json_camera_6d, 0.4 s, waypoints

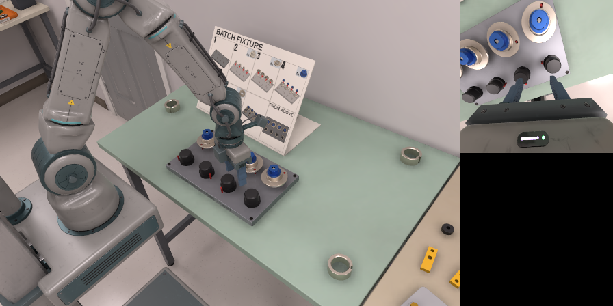R 16 56 1032, 11 72 68, 49 56 -67, 56. Base. Camera 850, -12 -72 -68
{"arm": {"position": [0.016, 0.056, 1.032], "rotation": [0.863, -0.413, 0.292, 0.493, 0.556, -0.669], "gripper": 0.056}, "base": [0.000, 0.000, 0.000]}

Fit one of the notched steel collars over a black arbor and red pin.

{"arm": {"position": [0.098, 0.106, 0.966], "rotation": [0.900, -0.364, 0.241, 0.423, 0.591, -0.686], "gripper": 0.059}, "base": [0.000, 0.000, -0.001]}
